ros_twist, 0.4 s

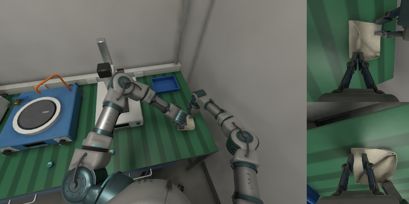R 616 -24 828, 0 0 -100, -91 -42 0, 22. L 506 15 857, 34 -13 -93, 38 -89 26, 3. Base. Camera 85 30 1637, 53 23 -81, 40 -92 0

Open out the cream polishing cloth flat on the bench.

right_twist: {linear: {x: 0.000, y: 0.001, z: -0.017}, angular: {x: 0.00, y: 0.00, z: 0.00}}
right_gripper: {position: 0.022}
left_twist: {linear: {x: 0.000, y: 0.000, z: 0.000}, angular: {x: 0.00, y: 0.00, z: 0.00}}
left_gripper: {position: 0.006}
cmd_vel: {linear: {x: 0.000, y: 0.000}, angular: {z: 0.000}}
